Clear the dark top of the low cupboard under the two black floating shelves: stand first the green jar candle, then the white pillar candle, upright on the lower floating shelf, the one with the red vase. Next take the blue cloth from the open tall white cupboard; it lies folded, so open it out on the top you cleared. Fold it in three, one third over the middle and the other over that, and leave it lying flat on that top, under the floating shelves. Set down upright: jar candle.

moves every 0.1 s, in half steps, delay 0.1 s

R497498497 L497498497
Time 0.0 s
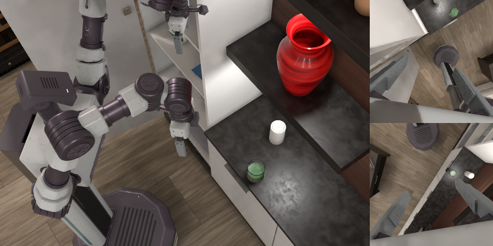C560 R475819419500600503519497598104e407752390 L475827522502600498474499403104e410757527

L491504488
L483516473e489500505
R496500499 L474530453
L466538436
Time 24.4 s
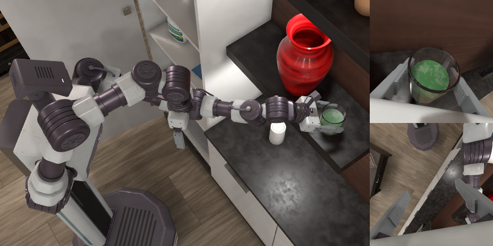C560 R475806419500600503519497598104e407738390 L602855453592539504502505400080e475849468

L494506499
L494504499
L492504500
L491504498
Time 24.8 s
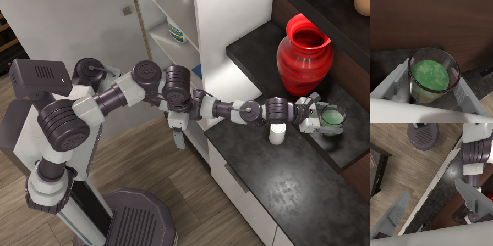C560 R475806419500600503519497598104e407738390 L602857453592539504502505400080e475849468

L494504499
L495506497
L493496498
hold
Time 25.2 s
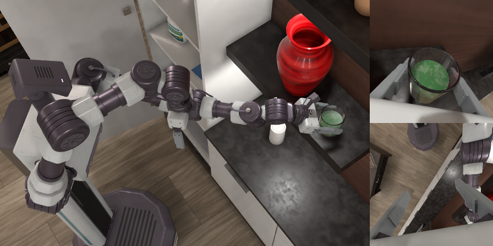C560 R475805419500600503519497598104e407738390 L602857453592539504502505400080e474850468

L496496499
hold
hold
hold
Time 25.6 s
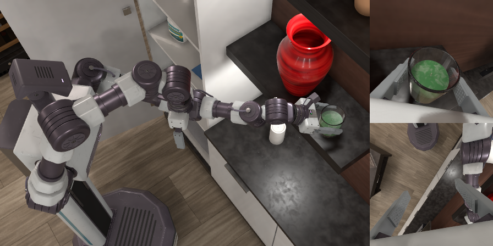C560 R475806419500600503519497598104e407738390 L602858453592539504502504400080e474850468

L496496499502500500524
hold
L496498499
hold
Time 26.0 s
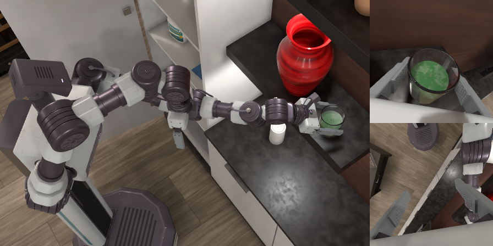C560 R475805419500600503519497598104e407738390 L602857453592539504502505400091e474849468

hold
hold
L491498498
L475494498
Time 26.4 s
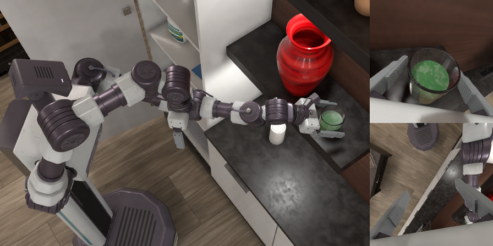C560 R475805419500600503519497598104e407738390 L602858452592539504502505400104e474850468

L456492496
L437488495
L427486495
L420486495
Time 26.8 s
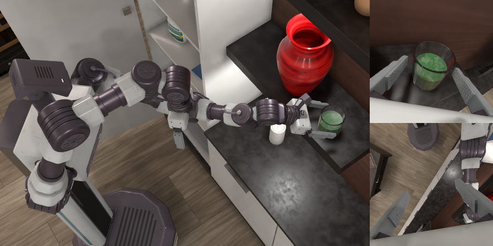C560 R475805419499600503519497598104e407738390 L593856452592539504502505400104e471858470

L420488495
L420490495
L425490496500500502500
L439492494
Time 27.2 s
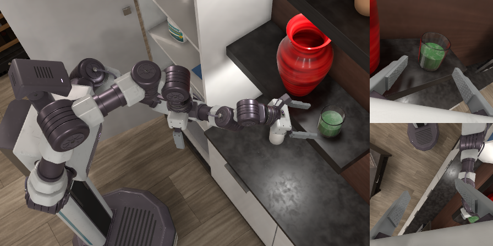C560 R475805419500600503519497598104e407738390 L575854451592539504502505400104e466869479

L458494496
L479498497
hold
hold
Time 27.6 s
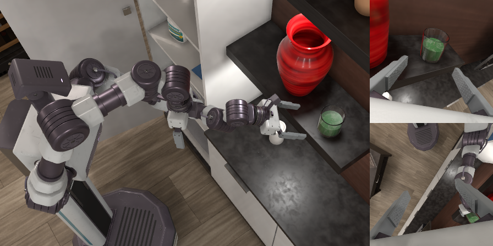C560 R475805419500600503519497598104e407738390 L570854451592540504502505400104e465870482

hold
L492498500
L476508504
L459522508
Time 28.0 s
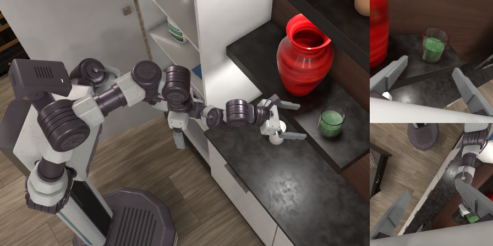C560 R475806419500600503519497598104e407738390 L569855451592540504502505400104e465870483

L440536517
L432546525
L432550533500498500500
L440552539500496500500
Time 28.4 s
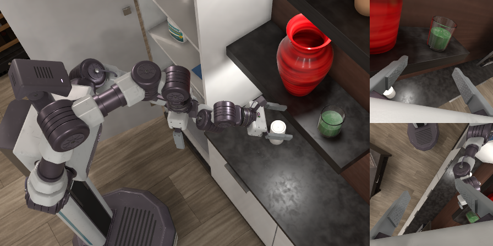C560 R475805419500600503519497598104e407738390 L559862455592540504502505400104e461874492

L448554548500494502500
L453558553500494502500
L458560557500494502500
L462564563501492504500
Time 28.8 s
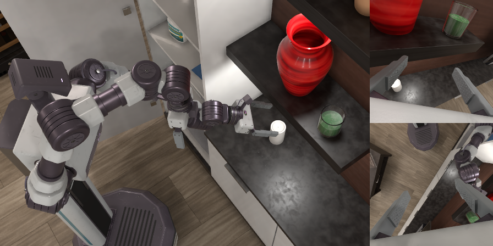C560 R475805419500600503519497598104e407738390 L549874466591540507505505400104e455876507

L465564566501492504500
L467562568500492502500
L467564568500494502500
L467560566500494502500
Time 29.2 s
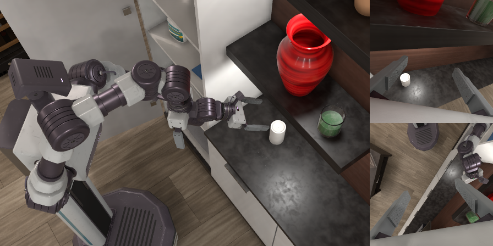C560 R475805419500600503519497598104e407738390 L543887479590542511510505401104e443883516

L465560566499492502500e430524533
L468556563499492502500
L475546551500494502500
L481532533
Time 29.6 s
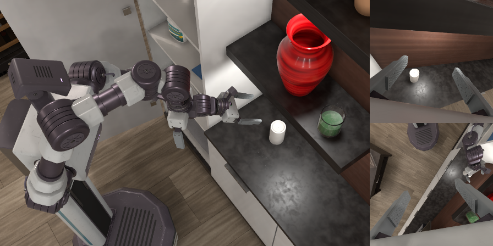C560 R475805419500600503519497598104e407738390 L537899493588544515515505401104e429889523

L489514515
hold
hold
hold
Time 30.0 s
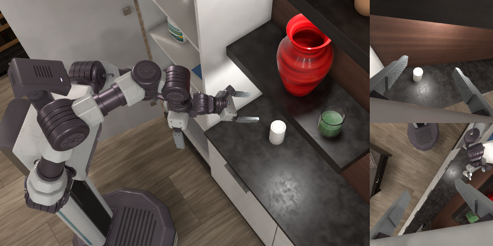C560 R475805419500600503519497598104e407738390 L535902496588544516515505401104e424889525

hold
L498498499
L499498496
hold
hold
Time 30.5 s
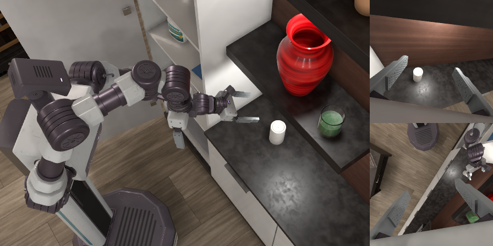C560 R475805419500600503519497598104e407738390 L536902496588544516515505401104e425889525

hold
hold
R495504497 L498502499
R496510499e505516503 L498510499e504512499
R498520499e505526505 L496520499e504522499
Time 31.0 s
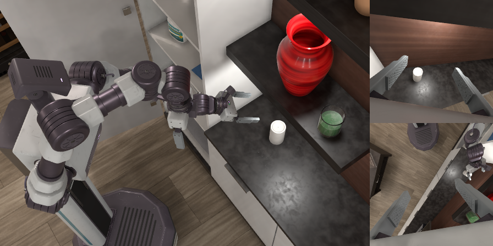C560 R475806419500600503519497598104e407739390 L536903496588544516515505401104e424890525

R498528499e503536505 L498526499e504532499
R497536497e505540503 L498534499e503538497
R495544497e506546501 L497542497e501544496
R495550497e508548500 L497550497e499548496
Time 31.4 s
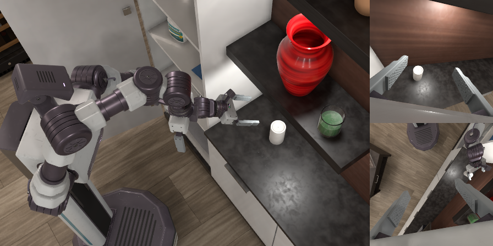C560 R475814419500600503519497598104e407746390 L536911496588544516515505401104e425897525

R495552497e508548500 L498552499e499548496
R496550499e506548501 L498548499e499548496
R498546499e505548503 L496542499e501546498
R498544499e505548503 L496542499e503546497
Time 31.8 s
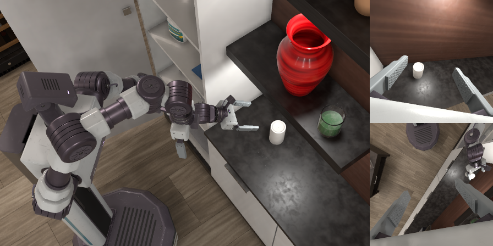C560 R475823419500600503519497598104e408753390 L536920496588544516515505401104e424905525

R495544497e505548503 L498542499e503546497
R495544497e505548503 L497544497e503546495
R497542497e505548503 L497540497e503546497
R498542499e505548503 L498542499e503546497
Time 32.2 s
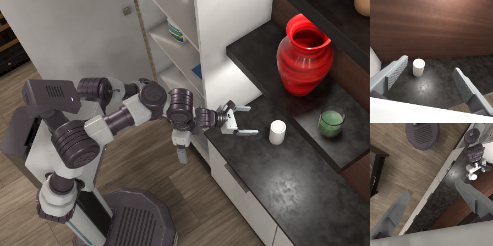C560 R475832419500600503519497598104e408762390 L536929496588544516515505401104e424914525

R498546499e505548503 L498544499e501546498
R496546499e505548503 L498544499e501546498
R495542497e505548503 L498540499e503546497
R495542497e505548503 L498542499e503546497
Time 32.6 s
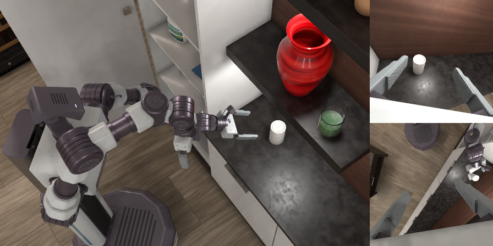C560 R475843419500600503519497598104e408774390 L536940496588544516515505401104e424925525

R498542499e505548503 L498540499e503546497
R498546499e505548503 L498544499e501546498
R498544499e505548503 L498540499e501546498
R497544497e505548503 L498544499e501546498
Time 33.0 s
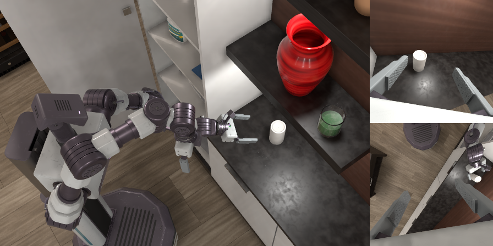C560 R475852419500600503519497598104e408783390 L536949496588544516515505401104e424934525

R497544497e505548503 L497544497e501546498
R495544497e505548503 L497544497e501546498
R496544499e505548503 L498542499e503546497
R498542499e503548503 L498540499e501546498
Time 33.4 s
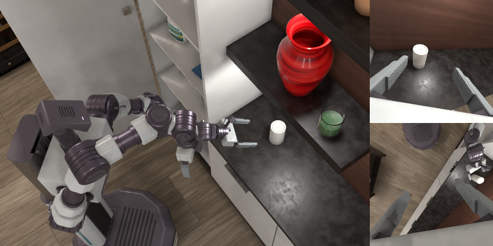C560 R475860419500600503519497598104e408790390 L536957496588544516515505401104e424941525

R498542499e503548503 L498540499e501546498
R498544499e503548503 L498542499e501546498
R496544499e505548503 L498544499e501546498
R497544497e505548503 L498544499e501546498
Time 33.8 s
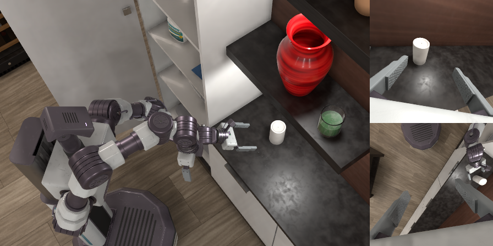C560 R475869419500600503519497598104e408799390 L536966496588544516515505401104e424950525

R497544497e504548501 L498544499e501546498
R497542497e503548503 L498540499e504544499
R496534499e501546506 L498532499e506542499
R496526499e502540508 L498522499e506536499
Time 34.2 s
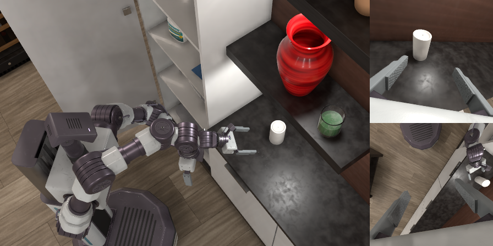C560 R475878419500600503519497598104e408808390 L536975496588544516515505401104e424959525

R498516499 L498514499
hold
hold
hold
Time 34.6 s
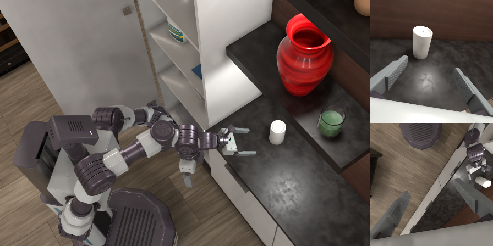C560 R475880419500600503519497598104e407813390 L536977496588544516515505401104e425964525

hold
L498500499
hold
L505500505500498500500
L522502515500496500500
L541506531500494500500
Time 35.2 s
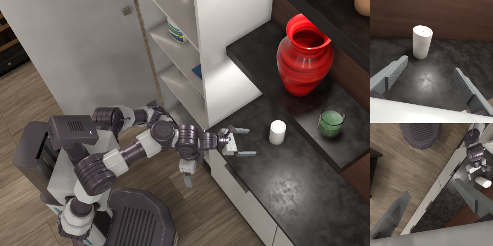C560 R475880419500600503519497598104e407813390 L537978497588545517516505401104e425964524

L556510544500492498500
L566512552500490498500
L570514551498490500500
L573518546498492500500
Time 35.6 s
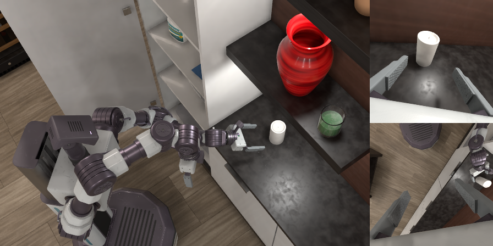C560 R475880419500600503519497598104e407813390 L547980504587544521521505402104e429964521

L573528536
L573534530
L574536525
L565532521
